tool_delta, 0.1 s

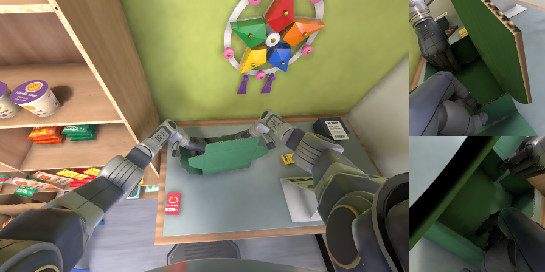R 191 809 432, 12 99 2, -98 12 -17, 38, tips 15 10 124, 15 83 125, 6 43 75, -10 40 68, -22 39 59. L -15 787 375, 11 97 -20, -99 8 -14, 0, tips 19 -40 123, 17 -51 125, 6 -45 63, -10 -43 56, -22 -42 51. Base. Head -6 57. Camera 1688, 0 84 54, 100 0 0

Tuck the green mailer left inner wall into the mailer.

R503494503499500500487t500511500i500489500m500500500r500500498l500500500 L499505513498500499500t501470485i507531481m500500500r500500500l501501501 B500500500
